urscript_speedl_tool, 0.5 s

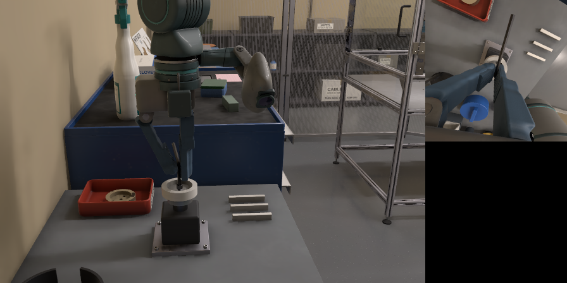R -52 269 615, 0 100 0, 99 0 14, 4. Camera 392, 0 34 94, 100 0 0

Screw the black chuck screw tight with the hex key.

speedl(in_tool([0.000, 0.000, 0.007, 0.00, 0.00, 0.00]), a=5)
rq_move(255)
